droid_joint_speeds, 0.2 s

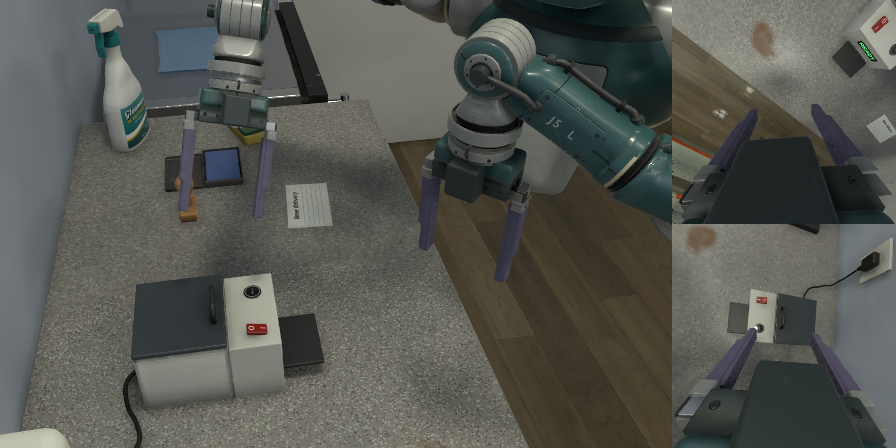R joints 29 87 -27 122 81 -62 -12, 362 -297 1138, 49 18 -85, 68 -70 25, 80. L joints 78 5 -64 97 80 -115 87, 295 -2 1156, 0 0 -100, 0 -100 0, 80. Torso joints 712. Camera 838 197 1647, -64 -44 -63, -56 83 0

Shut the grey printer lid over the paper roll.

[-0.01, 0.10, 0.01, 0.03, 0.08, 0.05, -0.01, 0.00, 0.00, 0.00, 0.00, 0.00, 0.00, 0.00, 0.00, 0.00, 0.000]
